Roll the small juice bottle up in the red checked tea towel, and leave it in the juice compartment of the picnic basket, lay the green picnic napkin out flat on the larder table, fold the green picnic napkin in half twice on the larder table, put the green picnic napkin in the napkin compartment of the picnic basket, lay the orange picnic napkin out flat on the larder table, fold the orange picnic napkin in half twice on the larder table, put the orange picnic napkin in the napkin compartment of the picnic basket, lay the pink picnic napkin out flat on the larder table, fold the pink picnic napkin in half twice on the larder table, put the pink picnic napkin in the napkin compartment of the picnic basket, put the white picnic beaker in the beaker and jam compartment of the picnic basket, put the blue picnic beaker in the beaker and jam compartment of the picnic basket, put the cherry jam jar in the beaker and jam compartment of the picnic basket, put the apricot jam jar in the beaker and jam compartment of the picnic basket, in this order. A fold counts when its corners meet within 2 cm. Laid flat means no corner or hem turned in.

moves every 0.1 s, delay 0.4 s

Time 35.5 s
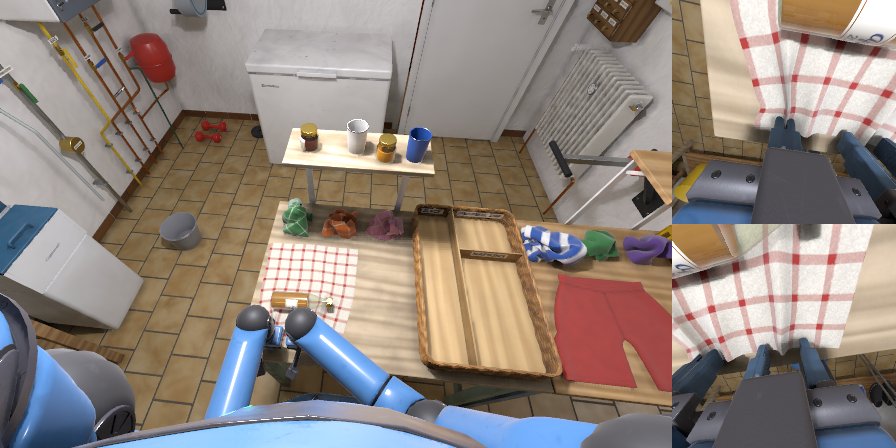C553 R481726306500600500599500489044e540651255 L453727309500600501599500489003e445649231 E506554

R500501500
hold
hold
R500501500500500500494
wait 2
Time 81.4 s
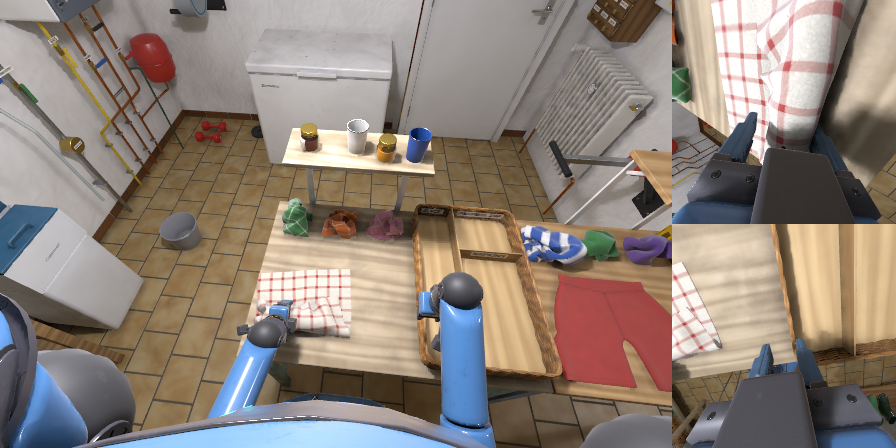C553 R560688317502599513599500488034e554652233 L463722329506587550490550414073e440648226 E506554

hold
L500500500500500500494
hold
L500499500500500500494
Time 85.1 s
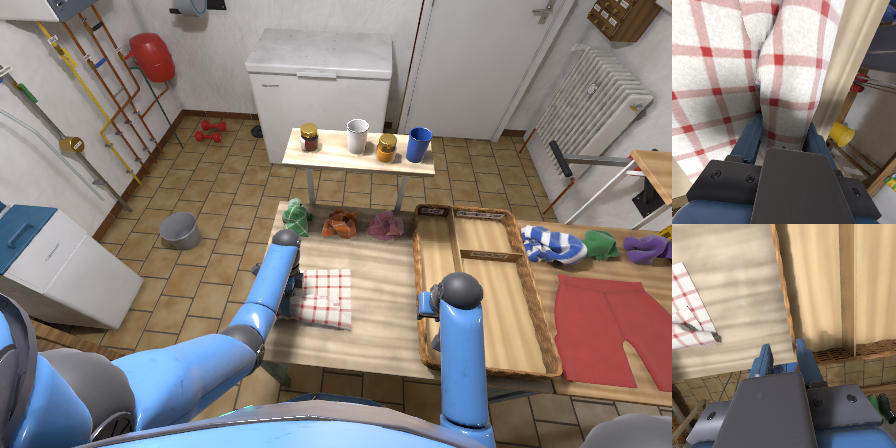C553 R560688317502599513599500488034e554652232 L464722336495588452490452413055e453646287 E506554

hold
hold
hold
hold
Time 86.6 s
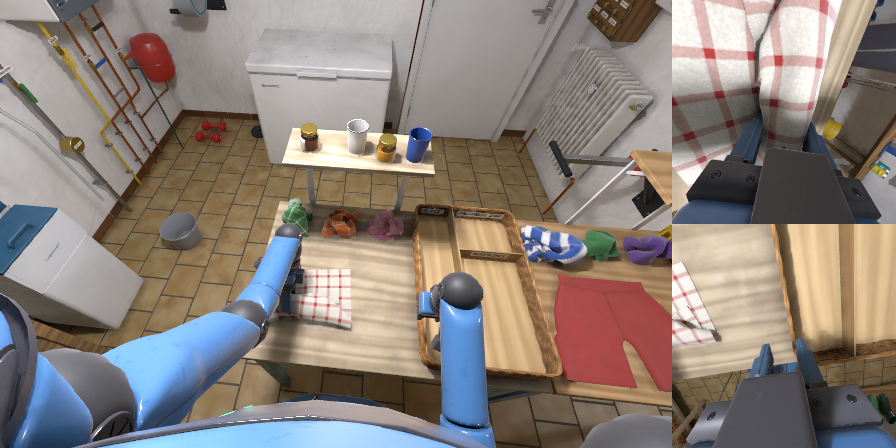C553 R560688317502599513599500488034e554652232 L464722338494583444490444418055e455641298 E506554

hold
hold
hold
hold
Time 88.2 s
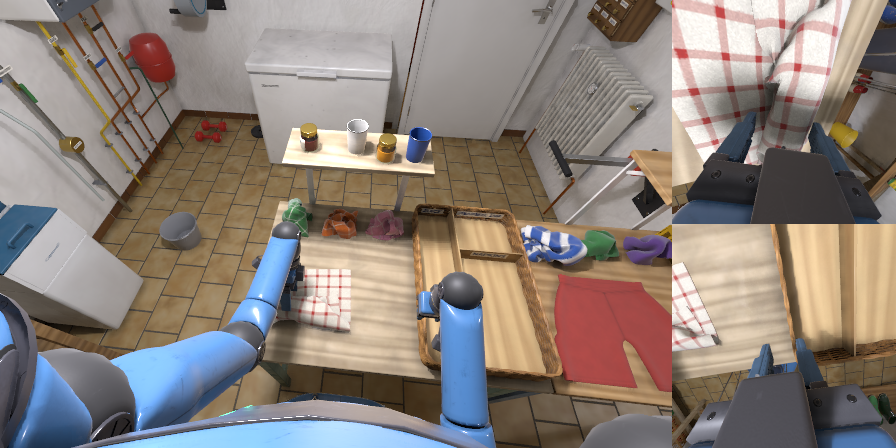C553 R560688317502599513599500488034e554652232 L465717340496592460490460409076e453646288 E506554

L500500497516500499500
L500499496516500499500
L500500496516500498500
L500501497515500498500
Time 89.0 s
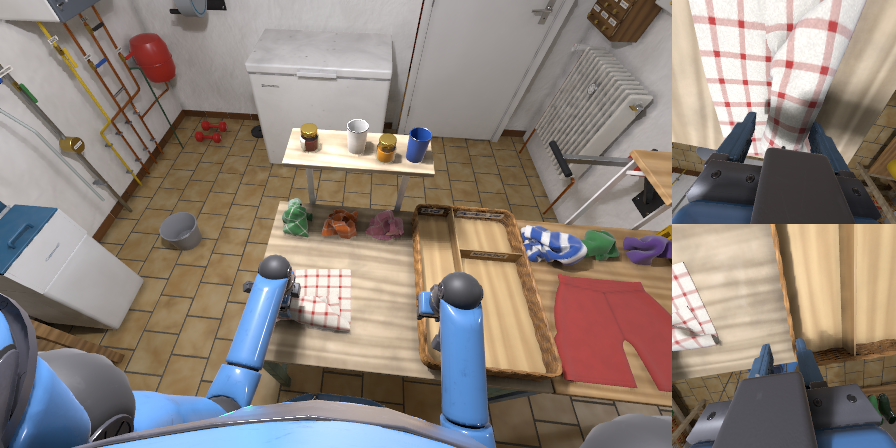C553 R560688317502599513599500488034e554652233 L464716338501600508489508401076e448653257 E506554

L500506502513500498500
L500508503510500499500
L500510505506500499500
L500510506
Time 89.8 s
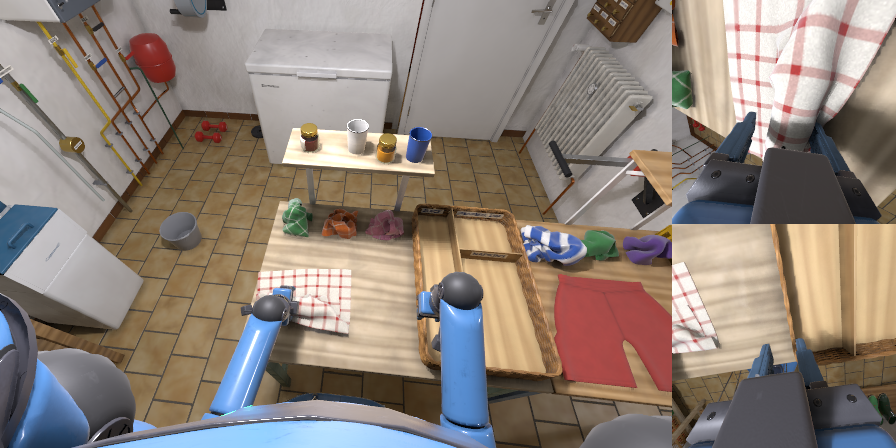C553 R560688317502599513599500488034e554652233 L464721340505590543490544411076e443651238 E506554

hold
hold
hold
hold
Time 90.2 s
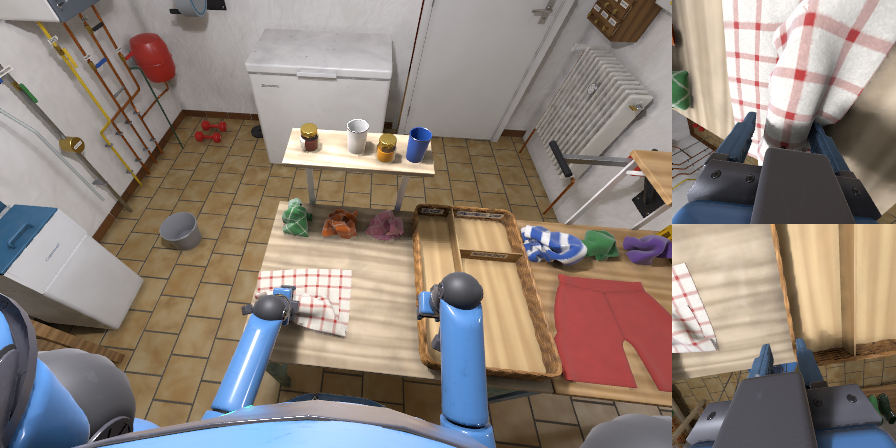C553 R560688317502599513599500488034e554652233 L464722340505590543490543410076e444651239 E506554

hold
L500500499
L500500498498500501500
L500500498496500501500
L500500498494500500500
L500501498493500500500
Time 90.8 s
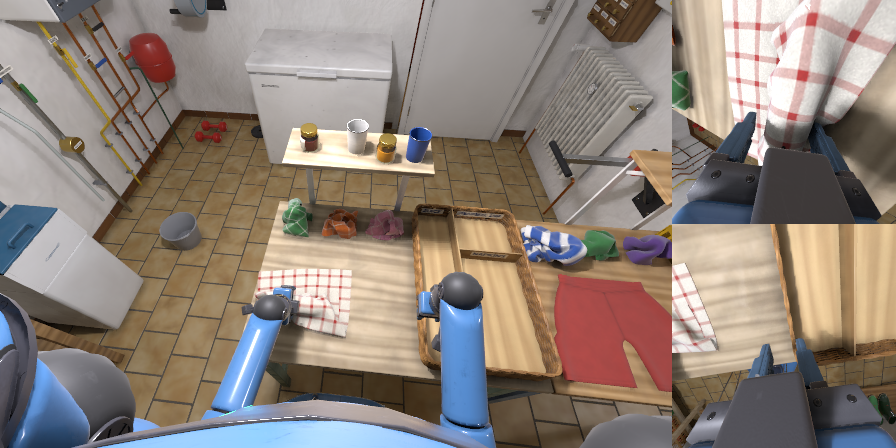C553 R560688317502599513599500488034e554652233 L464722340505590543490543410076e444651239 E506554

L500501499494500501500
L500501499495500501500
hold
L500500500499500500500
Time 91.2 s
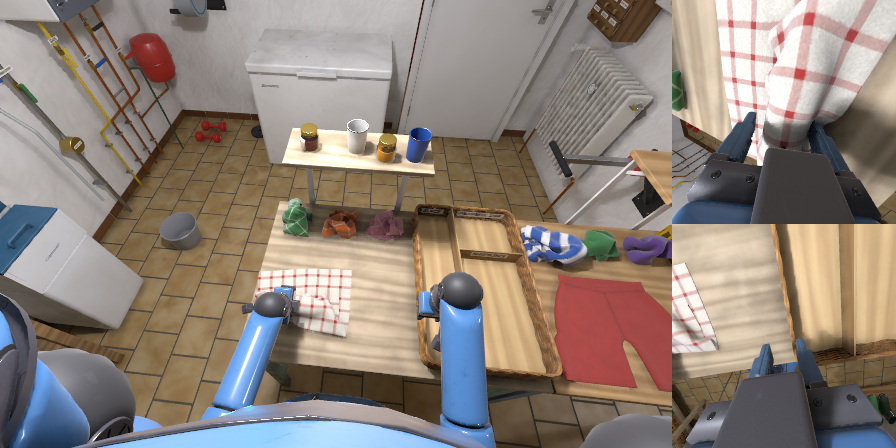C553 R560688317502599513599500488034e554652232 L464722339505592538490538408076e444651240 E506554

hold
hold
L499500500500499500494
L499499500
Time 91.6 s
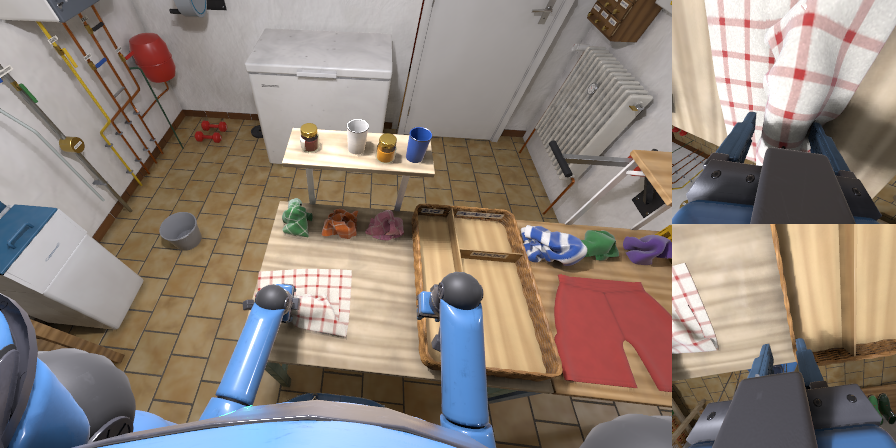C553 R560688317502599513599500488034e554652232 L465722339504595531489532406076e445652244 E506554

hold
hold
L500500500500501500494
hold
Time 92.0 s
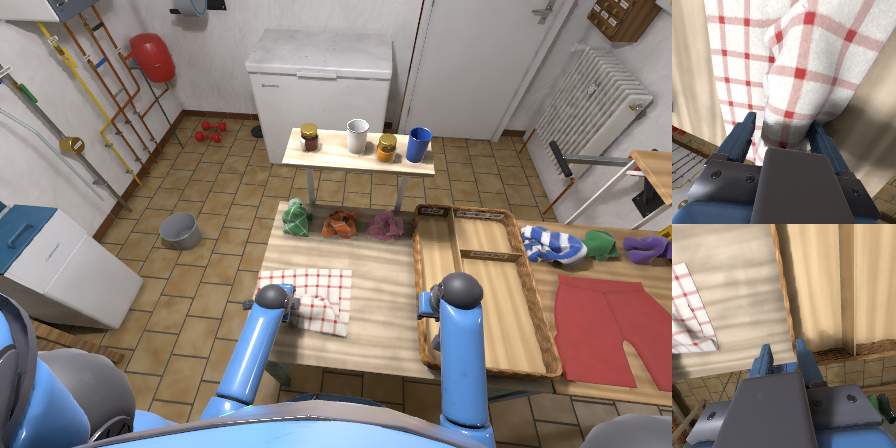C553 R560688317502599513599500488034e554652232 L464722339504595531490531405076e445652244 E506554

L500500501500500500494
hold
L500499500500500500494
hold
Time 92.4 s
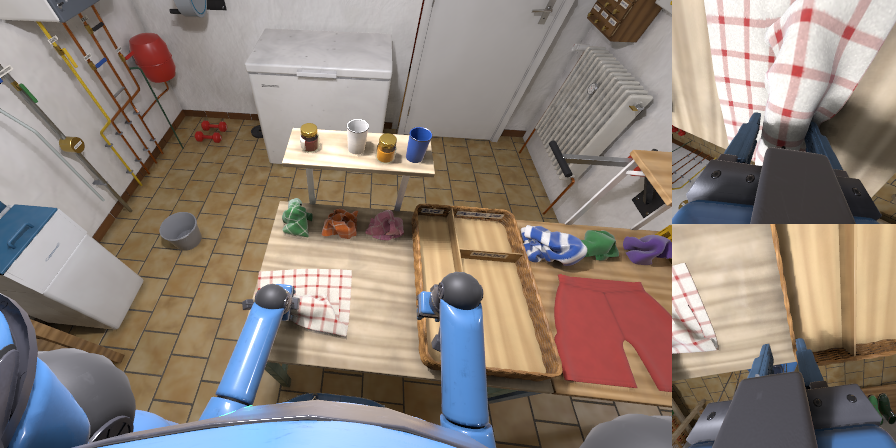C553 R560688317502599513599500488034e554652232 L464722339504595531489531406064e445652244 E506554

L500500500500500500494
hold
L500500500500500500494
hold
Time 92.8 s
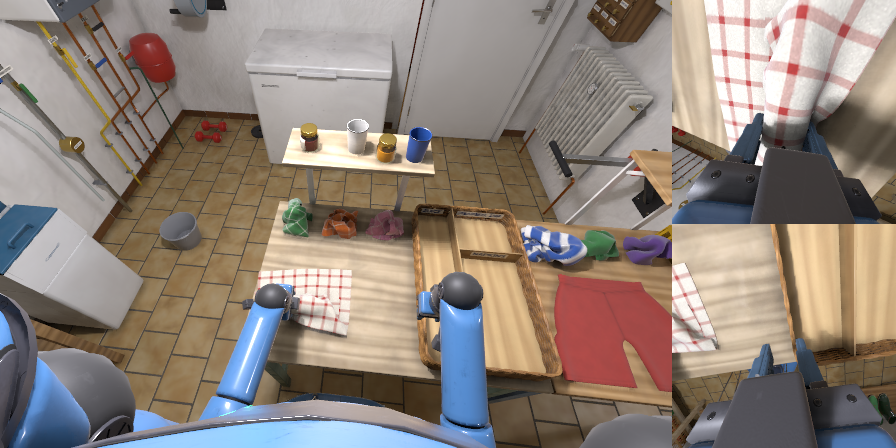C553 R560688317502599513599500488034e554652232 L464722339504595531489531405056e445652244 E506554

hold
L500499500
L500498499
L500496499
L500494498
L500492495500500500500
L500491493499500500500
L499491489
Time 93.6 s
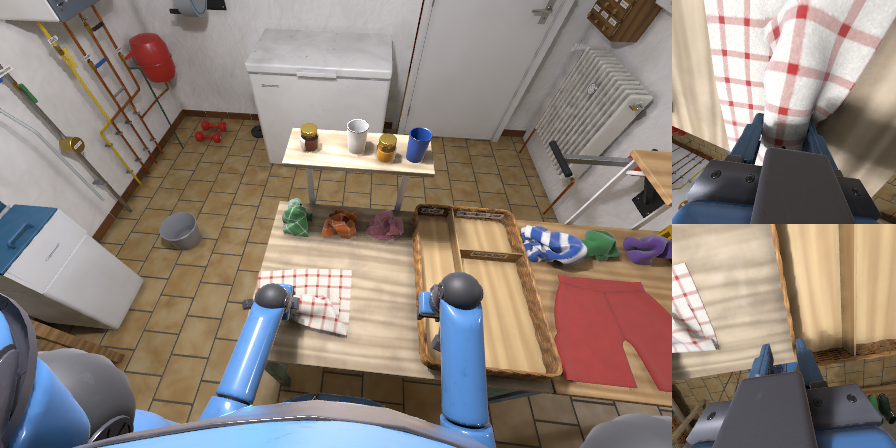C553 R560688317502599513599500488034e554652232 L464722339504595530489531405056e445652244 E506554

L499494486498500500500
L499497484497500500500
L499497485497500500500
L498498484497500500500
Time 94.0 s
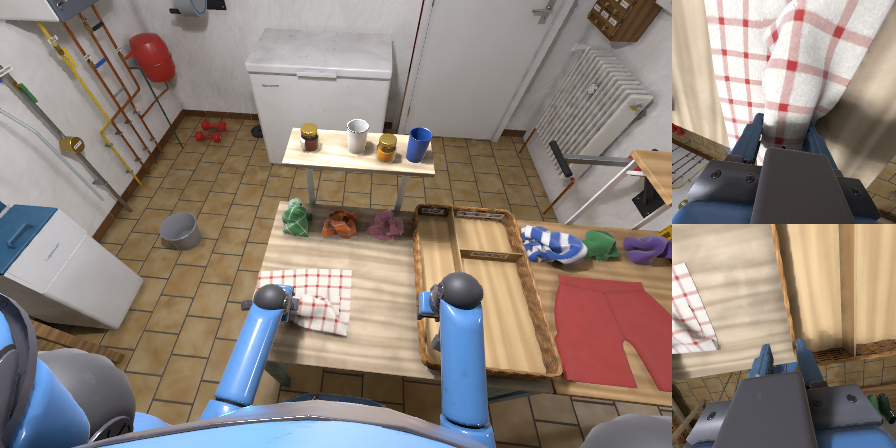C553 R560688317502599513599500488034e554652232 L464720337503595530489530405056e444652242 E506554

L499498484498500500500
L499498484498500500500
L499498486497500500500
L499498489
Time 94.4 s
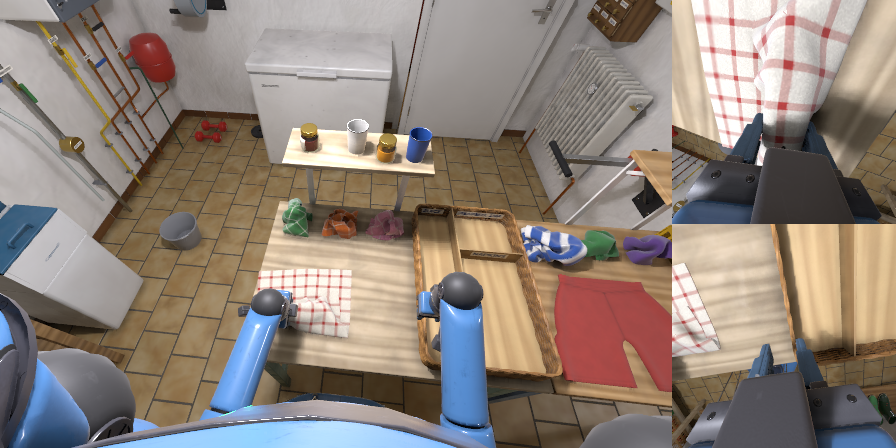C553 R560688317502599513599500488034e554652232 L463718330503597526489526404056e443651238 E506554

L499499492499500500500
L499499495
L500498497
hold
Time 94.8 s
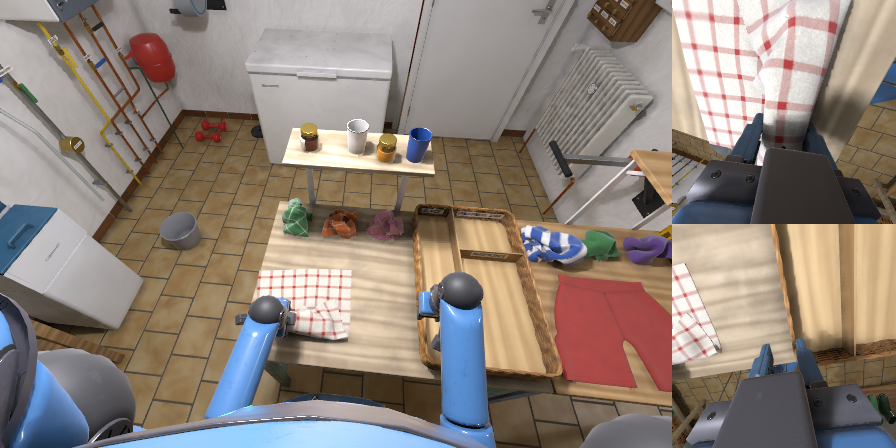C553 R560688317502599513599500488034e554652232 L463718324502598522489522403056e442650234 E506554

hold
L500498500
hold
R500499499500499500494 L500498500500500499500
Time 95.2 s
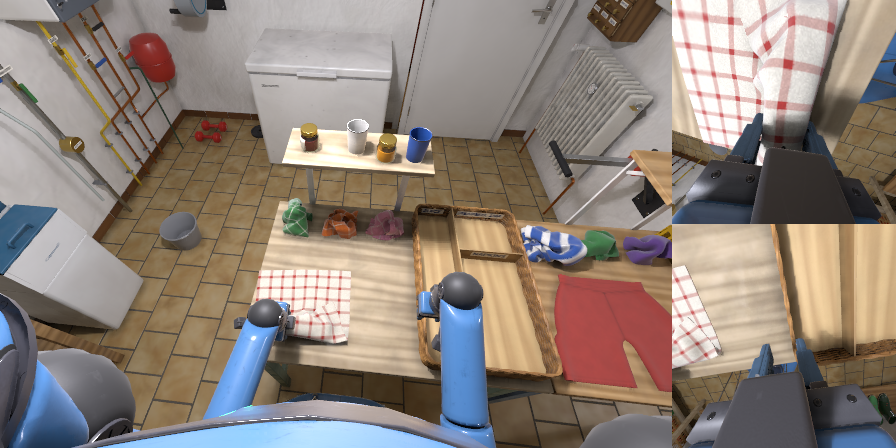C553 R560688317502599513599500488034e554652232 L462718321502598521489521403056e442650232 E506554

R499499499
R498500500501499500500 L500498500499500500500
R493500501502496501496 L500499500498500500500
R487499501503493503500 L501500500496500500500
R481499501504490504500 L500500500494500500500
R476499502506487504500 L500500500493500500500
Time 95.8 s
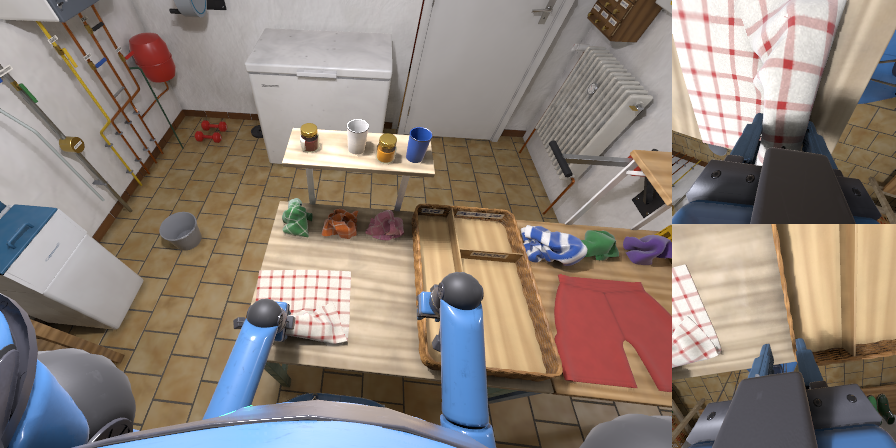C553 R560688317502599513599500489028e554652232 L462718321503598521489521403056e442650232 E506554

R473499503506486505500 L500500500493500501500
R471499503506485506500 L500500500493500501500
R472500502506485505500 L500499500492500501500
R474500502506486505500 L500500499492500501500
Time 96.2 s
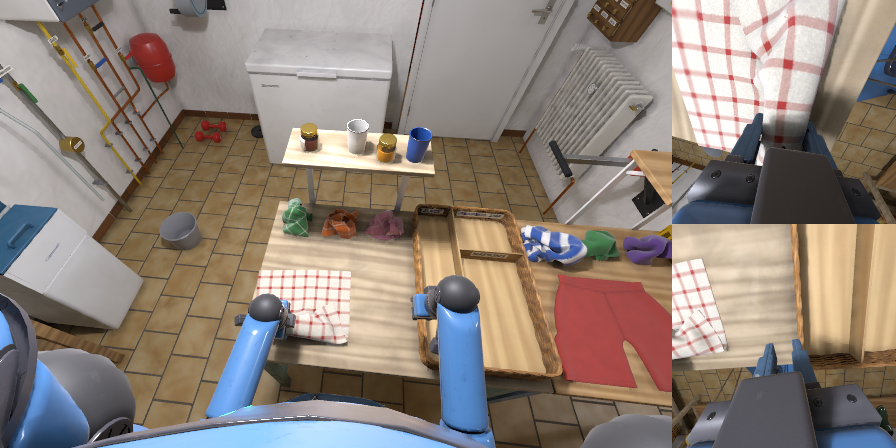C553 R555688318497598517600504499024e554652230 L462719321502599514489515402056e443650235 E506554

R473501502506486506500 L500501500493500501500
R471501502506486506500 L500501501492500501500
R471502502507485505500 L500500500492500501500
R471502502507485505500 L501500500492500501500
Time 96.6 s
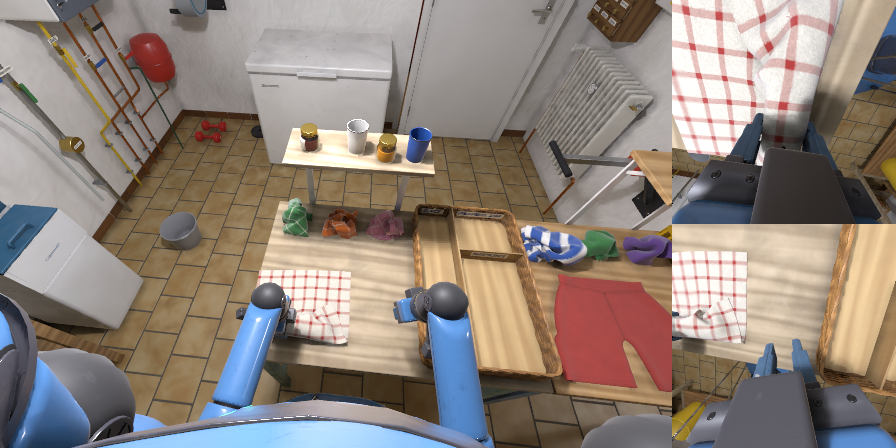C553 R542688319485596525597510522024e555651227 L462719322501600503489503401056e445652242 E506554

R472502501506485506500 L501500501492500501500
R472502501506485506500 L500501501492500501500
R472503501507485505500 L500501500492500501500
R472505502507485505500 L500501500492500501500
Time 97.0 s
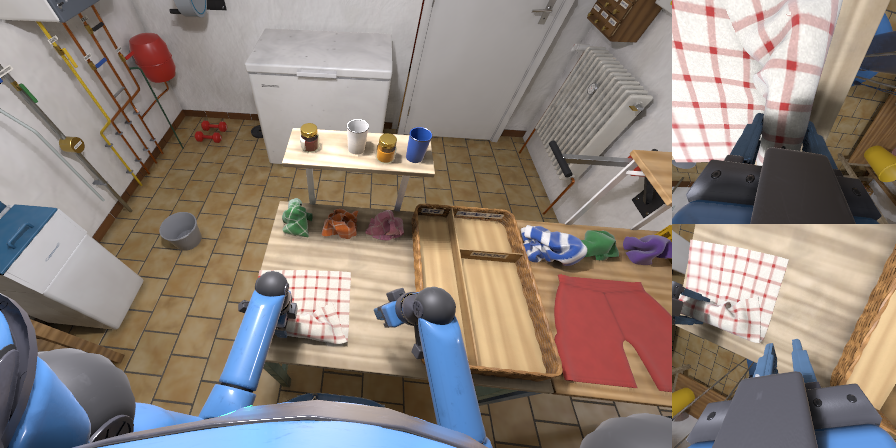C553 R528689320470591529587514547024e557651225 L462720322499599489489489401056e447653251 E506554

R471507502506485506500 L500501500492500501500
R471508501506485506500 L500500500492500501500
R471508501506485505500 L500500501492500501500
R471509501506485505500 L500500501492500501500
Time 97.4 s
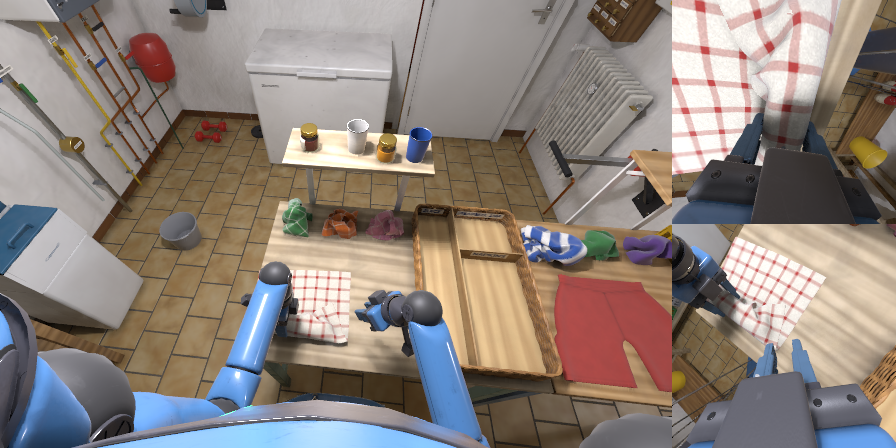C553 R516690321458586530575515565024e558651226 L463721322498598478490478403056e448653257 E506554

R473510500506486505500 L500500501492501501500
R475510500506486505500 L500500501492501501500
R474511500506486505500 L500501501492500501500
R473512500506485506500 L500502500492500501500
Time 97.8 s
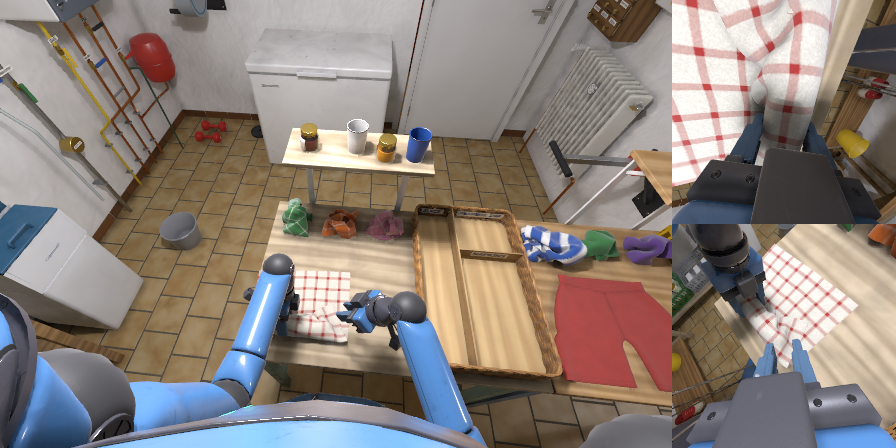C553 R502694322443578525554513583024e558652231 L463721322497593464490464407056e450652267 E506554

R474513500506485506500 L500502500492500501500
R475512501506486505500 L500502500493500501500
R479510500505489504500 L500502500494500501500
R485507500504492503500 L500502499495500500500
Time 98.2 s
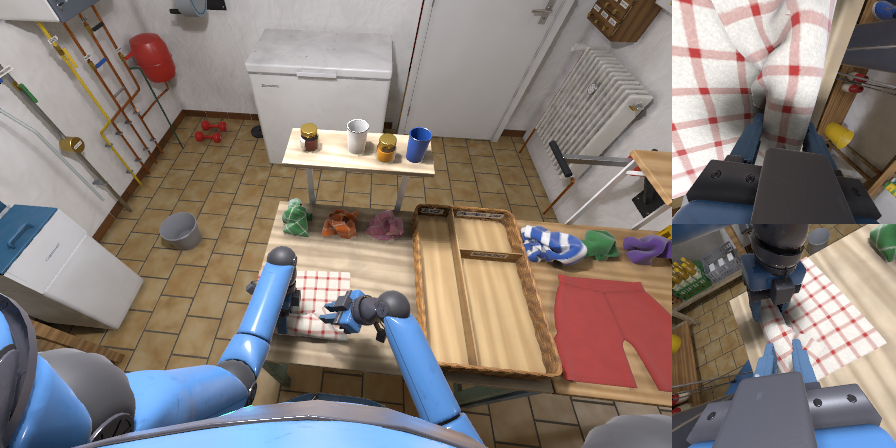C553 R491698323434573520536508593024e557652236 L463721323495589454490454412056e451651273 E506554

R492503500
R497500500501498500500
R499500499500499500500
hold
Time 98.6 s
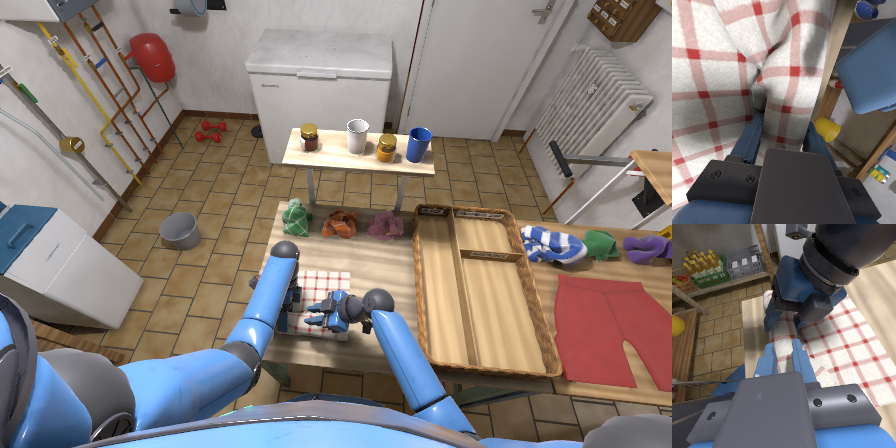C553 R479704323425565510515501599024e554653244 L463721324494583444491444418056e452648282 E506554

hold
hold
hold
hold
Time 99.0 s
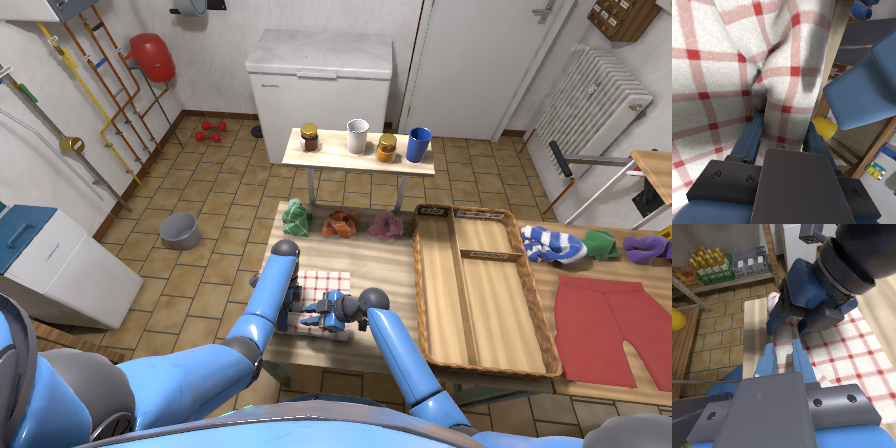C553 R478705323424565509511500599024e553653245 L463721324494582443491443418056e452648282 E506554

hold
R498501500
R496503501
R496503501
R496503500
R496503499
R496503500
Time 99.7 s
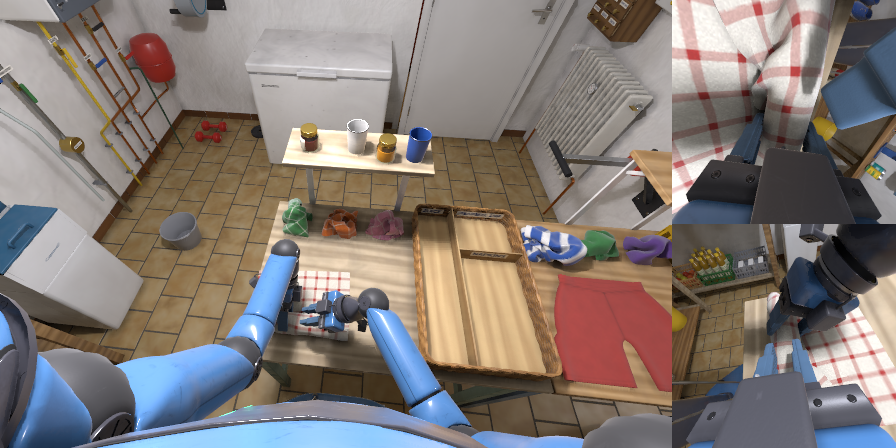C553 R477705323424565509511500599024e553653245 L463721324494582443491443418056e452648282 E506554

R495503501
R495503500
R496503500
R497504500
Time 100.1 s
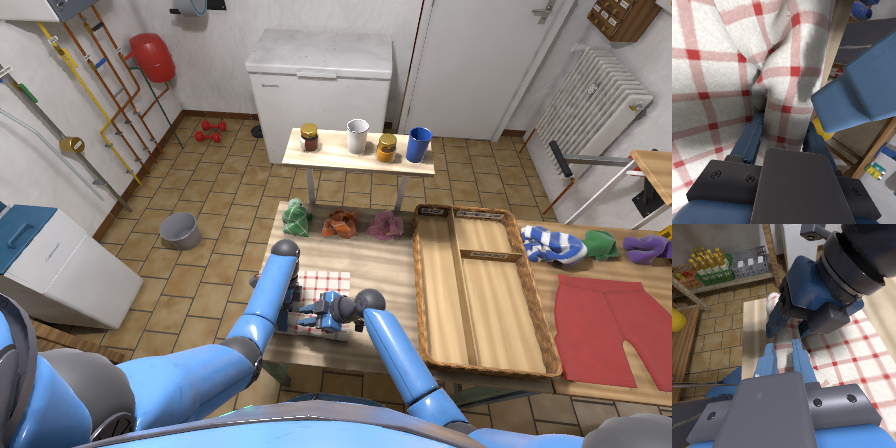C553 R475707323424565509511500599024e553653247 L463721324494582443491443418056e452648282 E506554

R497505500
R498505500
R499504500
R500504500
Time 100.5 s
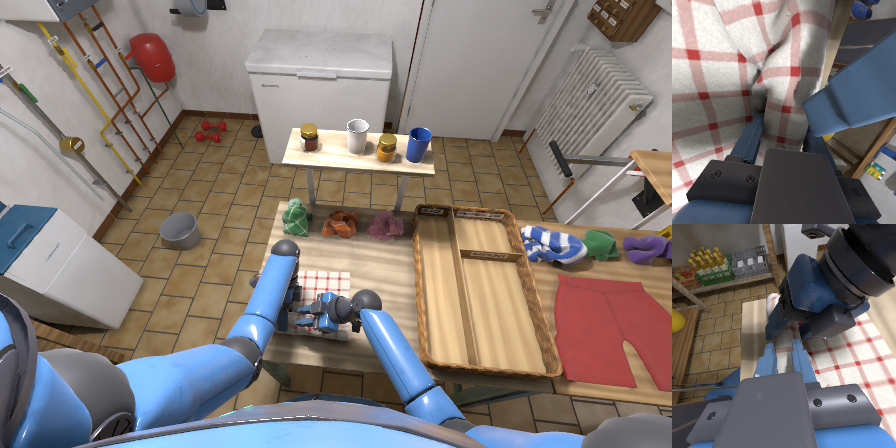C553 R473708323424565509511500599024e552652247 L463721324494582443491443418056e452648282 E506554

R501505500
R501505500
R500504500
R499503500
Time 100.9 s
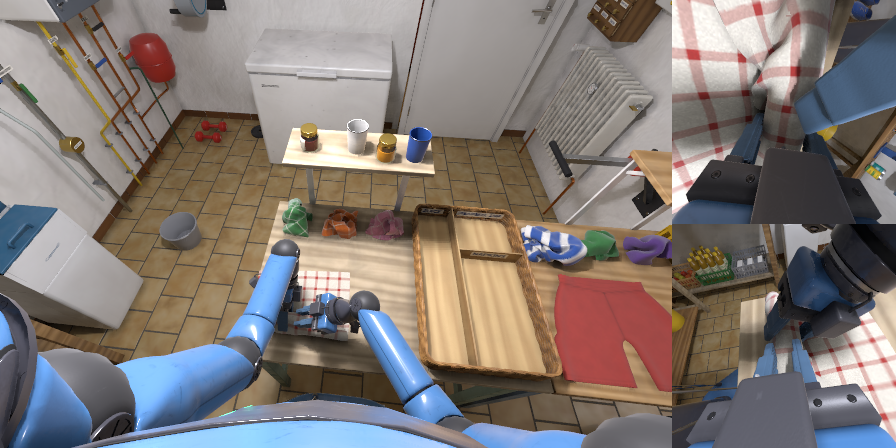C553 R473711323424565509511500599024e552652248 L463721324494582443491443418056e452648282 E506554

R500503500
R500500500500500500497 L500499500
R500500500500500500509
R500500500500500500514
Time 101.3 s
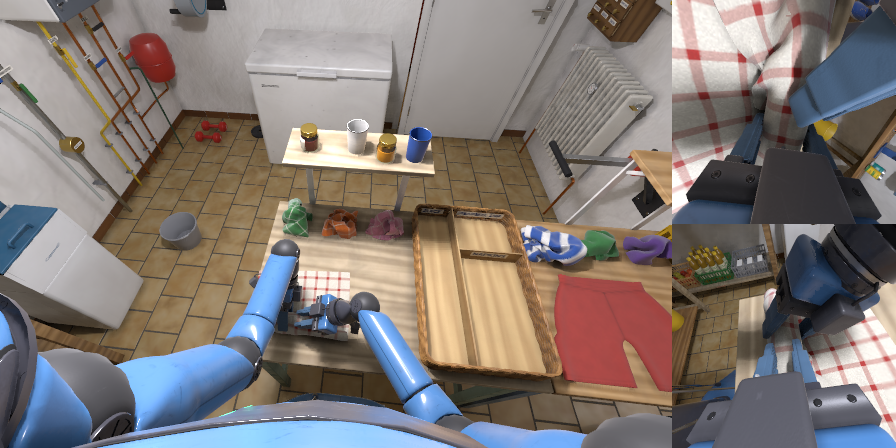C553 R473713323424565509511500599024e551652249 L463721324494582443491443418056e452648282 E506554

hold
hold
hold
R500500500500500500494
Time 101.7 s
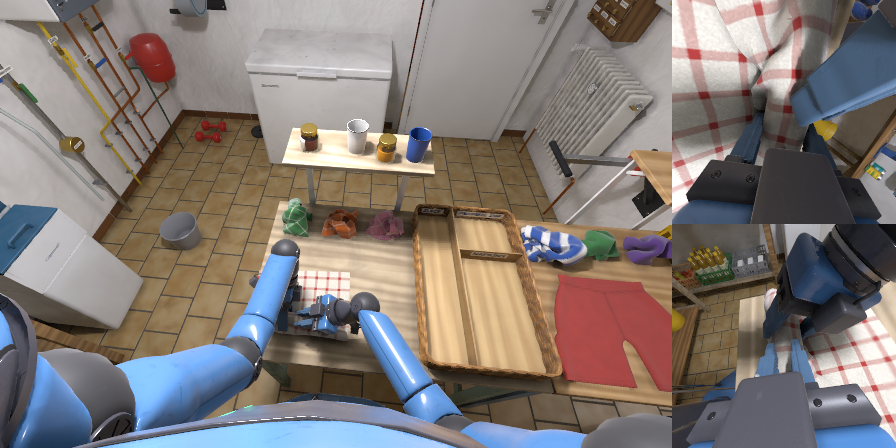C553 R473712323424564508511500599022e551652249 L463721324494582443491443418056e452648282 E506554

R500500500500500500494
hold
hold
hold
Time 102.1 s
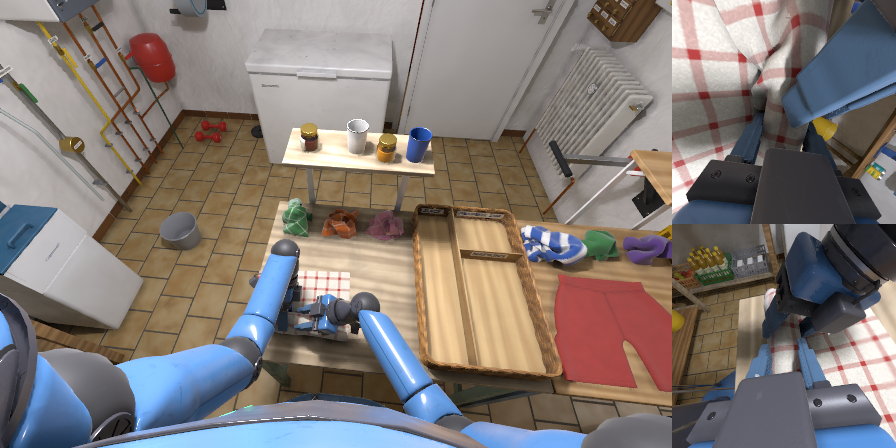C553 R473713323424564508511500599038e551652249 L463721324494582443491443418056e452648282 E506554

hold
hold
R500500500500500500494
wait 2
R500500499
R500502499500500499497
hold
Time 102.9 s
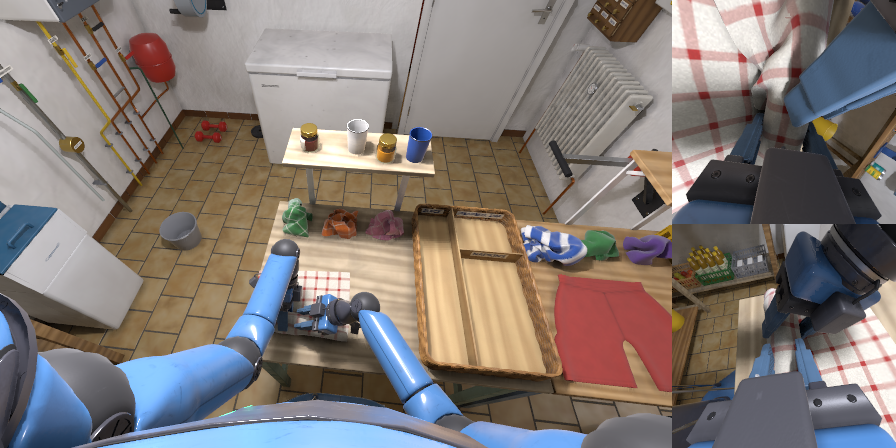C553 R473713323424564509511500599032e551652249 L463721324494582443491443418056e452648282 E506554

R500502500
hold
hold
hold
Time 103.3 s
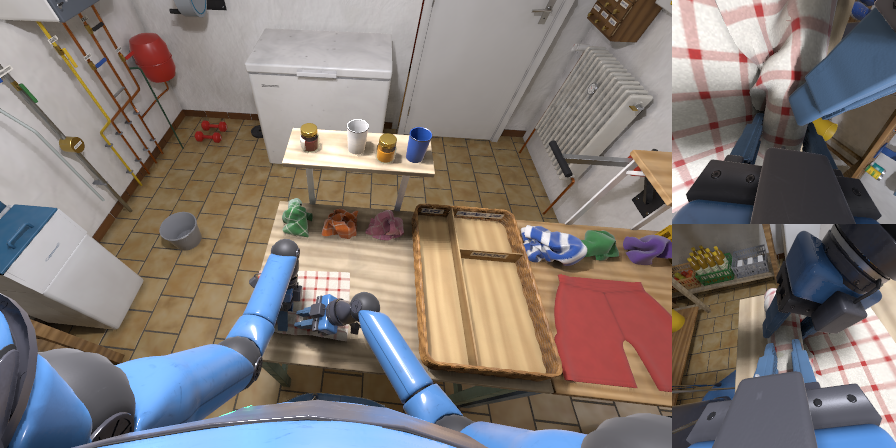C553 R473713323424565508511500599024e551652249 L463721324494582443491443418056e452648282 E506554

R500502500501500500500
hold
hold
hold
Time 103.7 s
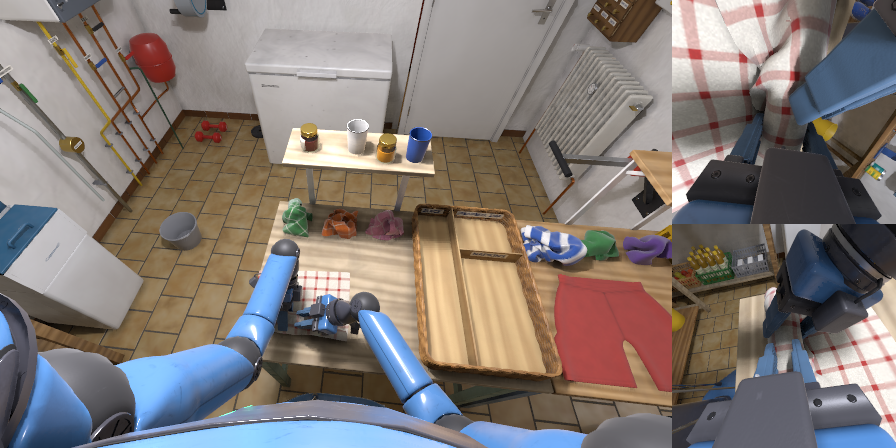C553 R473713323424565508511501599024e551652249 L463721324494582443491443418056e452648282 E506554

L500501499500500500520
hold
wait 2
L500500501
hold
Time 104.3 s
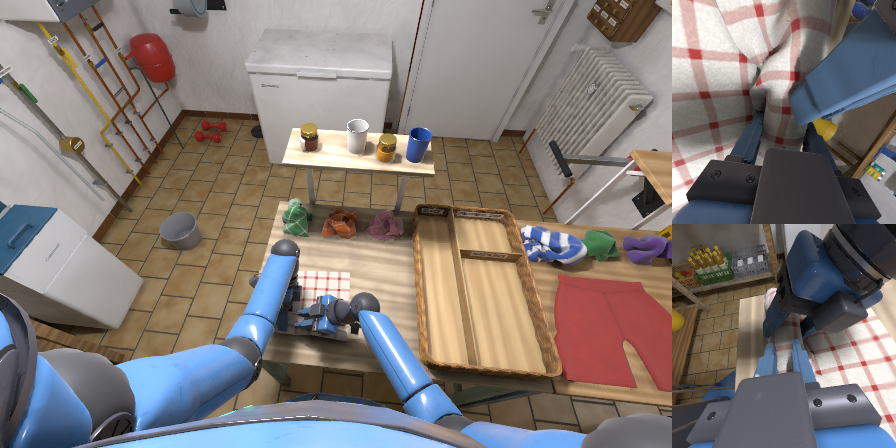C553 R473713323424564508511500599024e551652249 L463721324494582444492443418056e452648282 E506554

hold
hold
hold
L500501502
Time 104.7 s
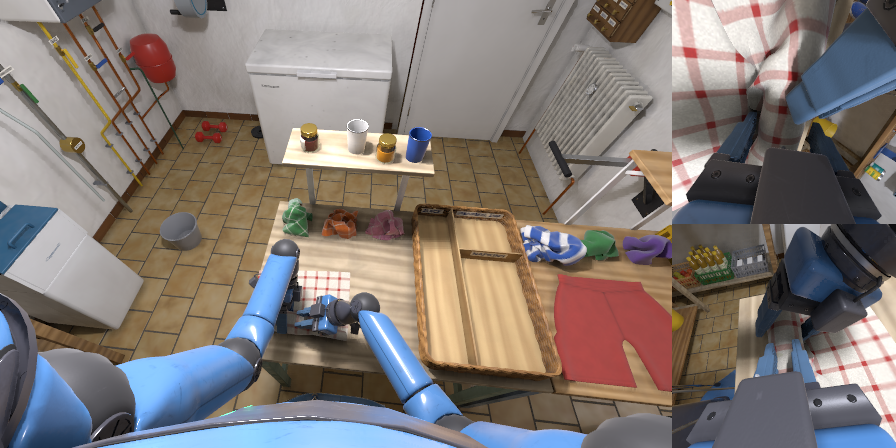C553 R473713324424564509511500599023e551652250 L463721324494582444491443418075e452648282 E506554

L500499504
L500494507
L500491509503500500500
L500491507508500499500
L500492502511500499500
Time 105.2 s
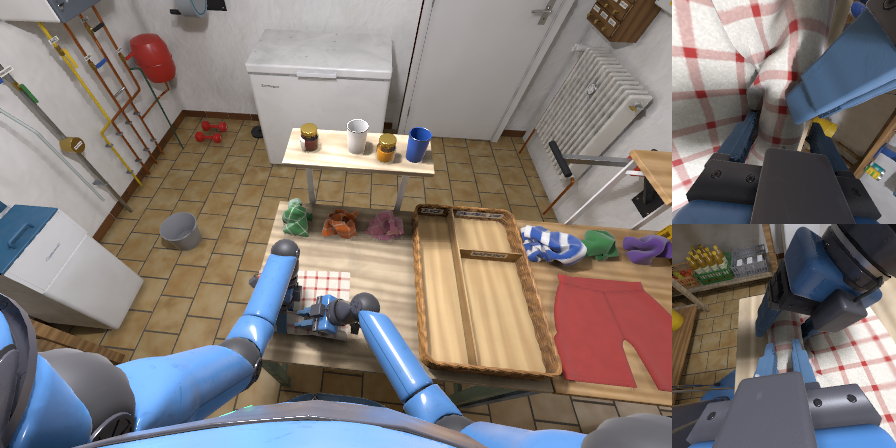C553 R473713323424564509511500599023e551652249 L463721324494582444491443418075e452648282 E506554

L499493500514500498500
R500501500 L499495499516500498500
L500497499517500499500
L500498499517500499500
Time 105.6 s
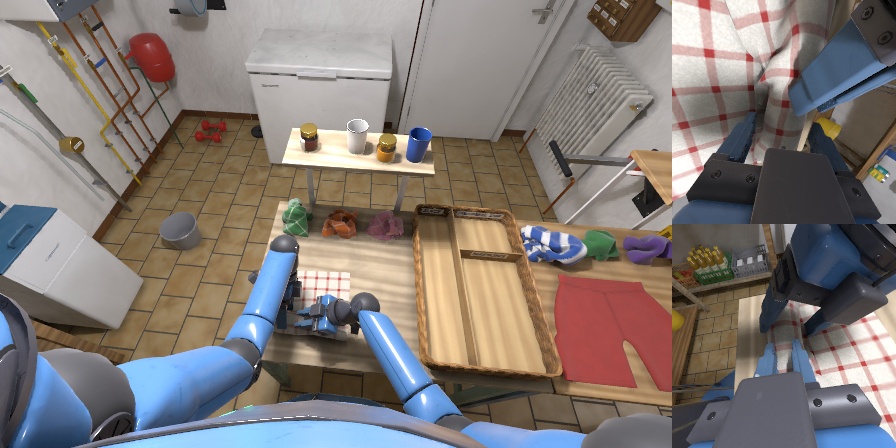C553 R473713323424564509511500599024e551652249 L463718326495586448491448415076e452649280 E506554

L500499498516500498500
L500499497516500498500
L499499497516500498500
L499500497516500498500
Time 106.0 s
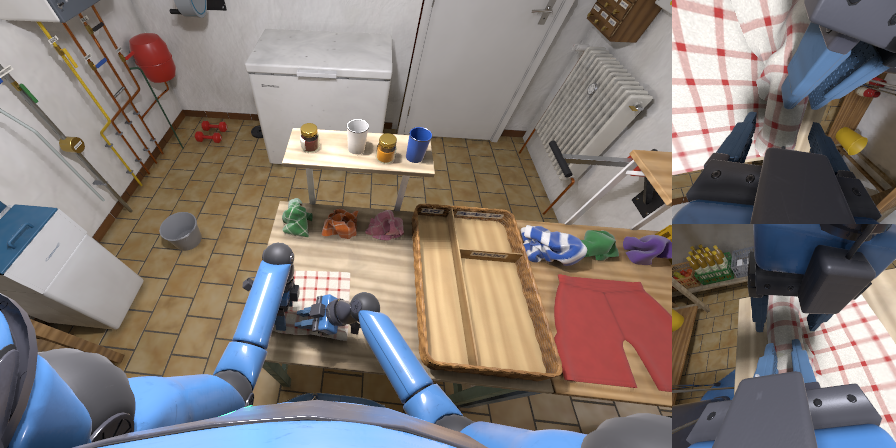C553 R473713323424564509511500599024e551652249 L463715327497595470490470405076e449652266 E506554

L500501498516500499500
L500501498516500499500
L500501498517500498500
L500502499517500498500
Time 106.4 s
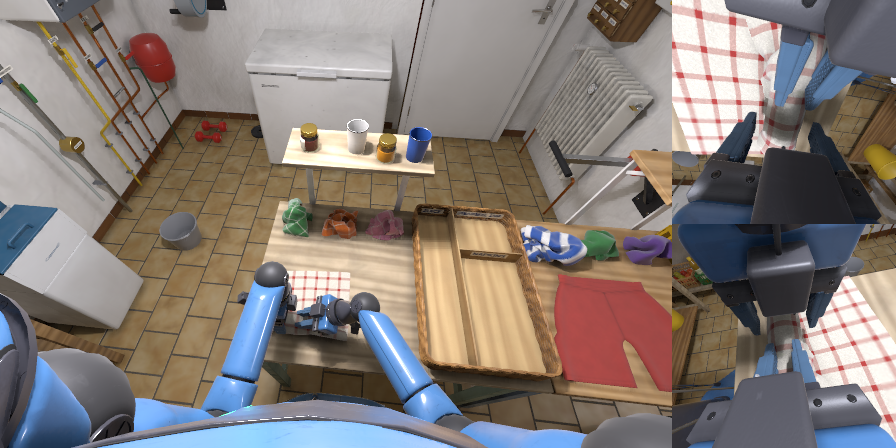C553 R473713323424564509511500599023e551652249 L462714325500600498489498401076e445652246 E506554

L500503499517500498500
L500504500516500498500
L500506502514500499500
L501509504510500499500
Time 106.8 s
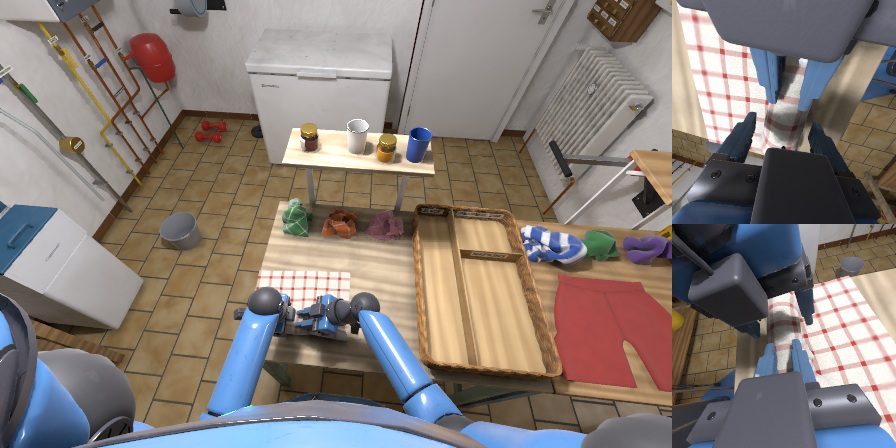C553 R473713323424564509511500599023e551652249 L462715324502598520490520403076e443650235 E506554

L501511505505500499500
L500510505502500500500
L500506504
L500503502
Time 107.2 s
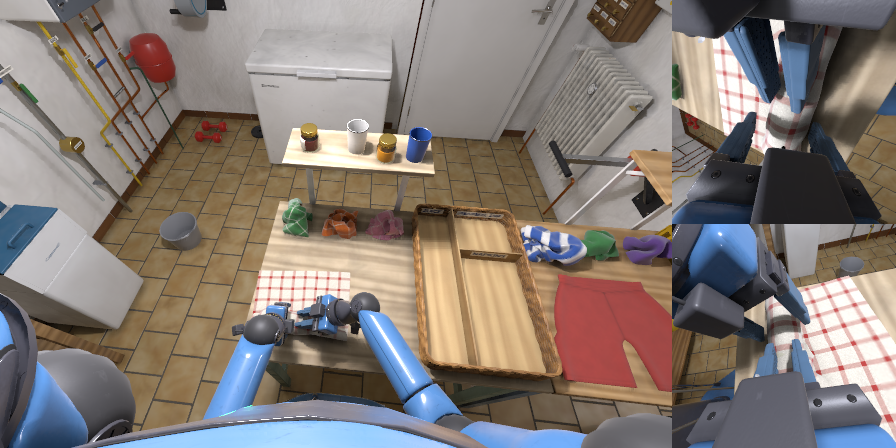C553 R473713323424564509511500599023e551652249 L462717325505590543490543410076e439647224 E506554

hold
hold
L500503497500500500494
L500505496
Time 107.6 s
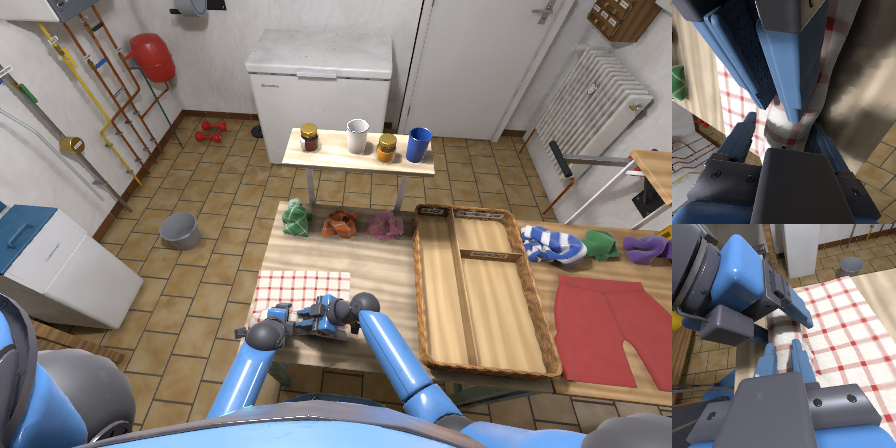C553 R473713323424564509511500599023e551652249 L463721326505588547491547412076e439647224 E506554

L500503497
hold
L499501500500500500494
hold
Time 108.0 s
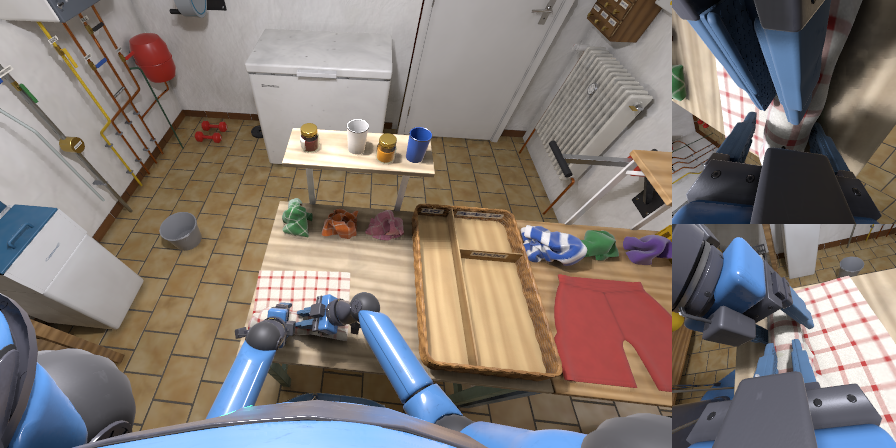C553 R473713323424564509511500599024e551652249 L463721326505588547491547412076e439647225 E506554

L500500500500500500494
hold
L500500500500500500494
hold
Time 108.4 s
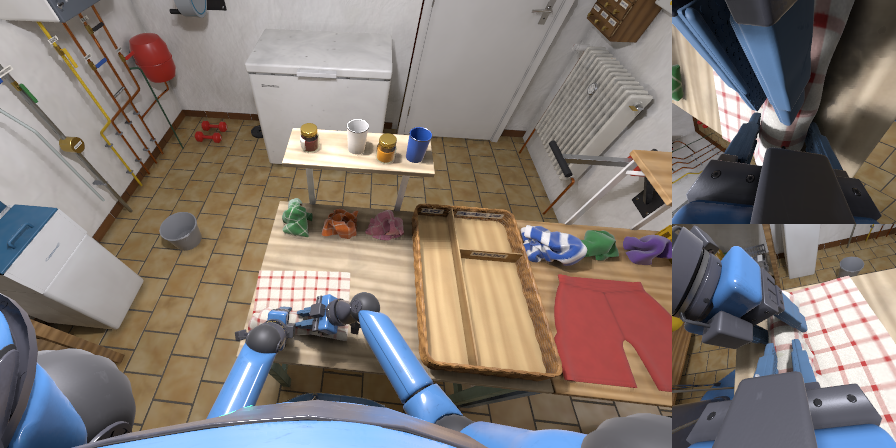C553 R473713323424564509511500599023e551652249 L463722325505588547491547412064e439647224 E506554

L500500500500500500494
hold
hold
hold
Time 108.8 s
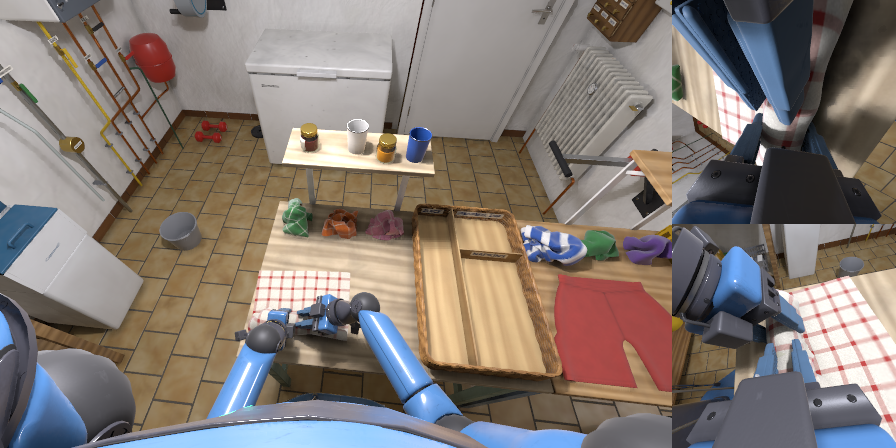C553 R473713323424564509511500599023e551652249 L463722325505588547490548413055e439647224 E506554

L500501500
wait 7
R500500500
R499496500
R499492501 L500501500499500500500
R499490501 L500501501497500500500
R499489501 L500501501495500500500
R499492502 L500501501492500501500
R499495504 L500501502489500501500
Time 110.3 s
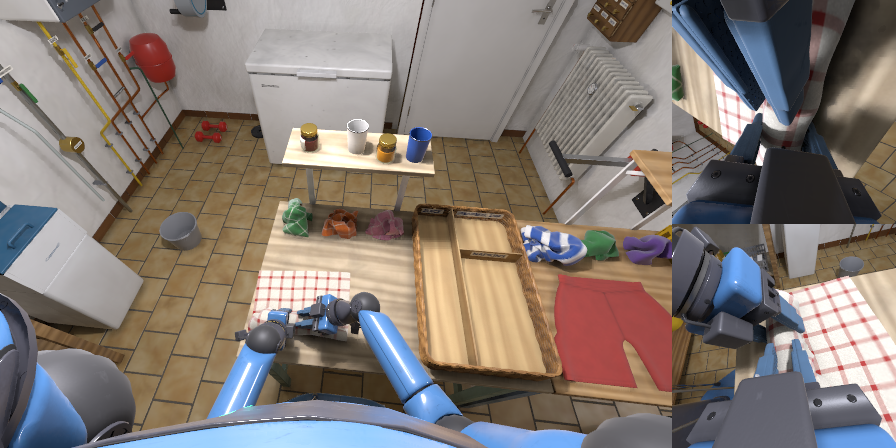C553 R473712323424565509511500599023e552652249 L463722325505588547490548413055e439647224 E506554

R500497505 L500501503486500501500
R501498504 L500501503484500502500
R501499504 L500501503484500502500
R501500504 L501501503484500502500
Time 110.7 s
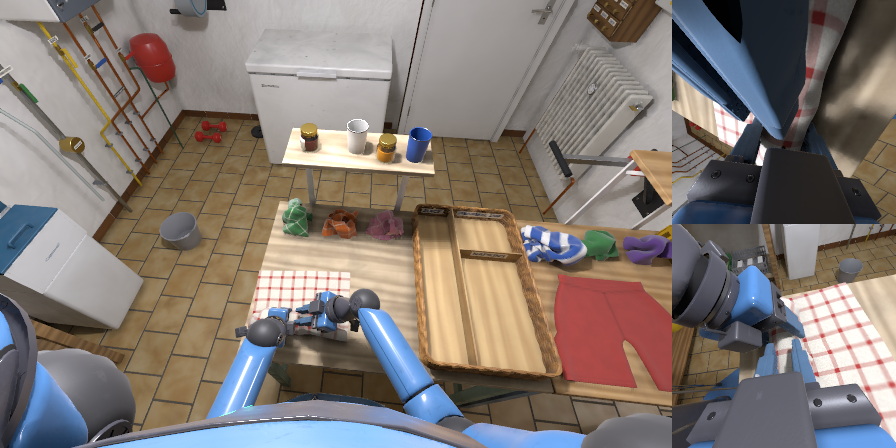C553 R473708324424565509511500599023e552652249 L463722326505591541490541409055e440648227 E506554

R500500504 L501501503484500502500
R500500504 L500501503483500502500
R501500505 L500501503483500501500
R501500505 L500501503484500501500
